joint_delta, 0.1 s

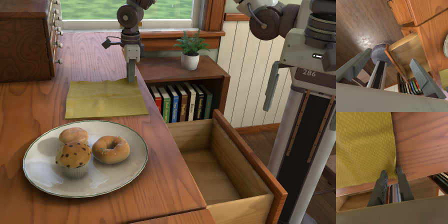R joints -5 132 -51 109 -26 25 -27, 245 -606 917, 0 0 -100, -73 -68 0, 24. L joints 133 -9 -116 68 -77 51 163, 513 -47 1108, 0 0 -100, 0 -100 0, 104. Torso joints 663. Camera 1045 -46 1369, -77 -39 -51, -48 87 6

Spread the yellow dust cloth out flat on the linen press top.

R527511460504507508478500 L500501501501500499501500
